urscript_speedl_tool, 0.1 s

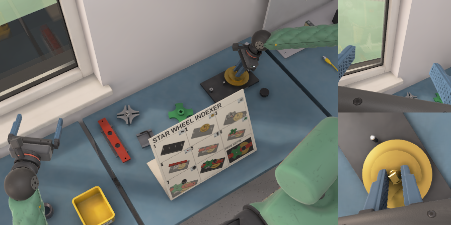R 289 1584 1238, -39 92 -8, -19 0 98, 20. L -395 1110 689, 6 7 100, 99 10 -7, 110. Base. Camera 1647, -1 84 54, 100 1 0

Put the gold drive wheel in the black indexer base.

speedl(in_tool([-0.011, 0.001, 0.035, 0.00, 0.00, 0.00]), a=5) # right
rq_move(254) # right
speedl(in_tool([0.000, 0.000, 0.000, 0.00, 0.00, 0.00]), a=5) # left
rq_move(0) # left
set_base([0.000, 0.000, 0.00])
